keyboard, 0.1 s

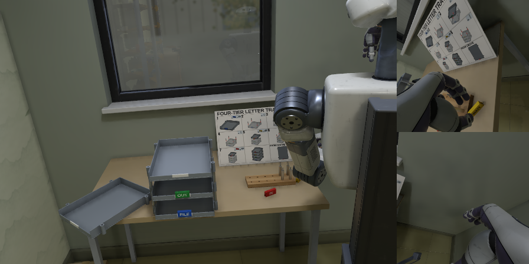R 673 208 1243, 0 100 0, 31 0 95, 96, tips 15 -12 123, 21 106 124, 4 106 125, -13 107 122, -28 104 102. L 497 631 1238, -24 97 -5, 63 12 -77, 23, tips 15 -28 124, 24 -66 125, 6 -66 125, -10 -40 66, -21 -39 59. Base. Camera 761, -3 36 93, 100 8 0

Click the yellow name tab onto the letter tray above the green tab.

L> a12 f11 w2 k1 q2 x1
